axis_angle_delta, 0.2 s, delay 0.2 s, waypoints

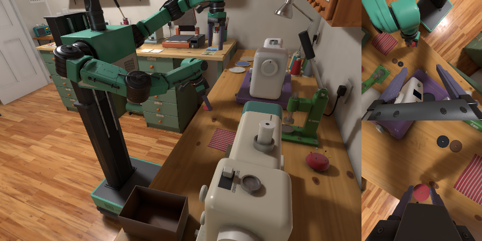R 473 167 819, 34 17 -93, 45 -89 0, 45. L 473 256 1090, -1 -3 -100, -74 67 -1, 79. Camera 715 -684 1330, -36 75 -56, 92 39 -7

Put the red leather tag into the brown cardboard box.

right position: 0.1 -5.4 8.0; rotation: 0.00 0.04 -1.00 18.5; gripper: 3.5
left position: 0.9 -0.7 -1.5; rotation: -0.14 0.07 0.99 26.1; gripper: 7.4
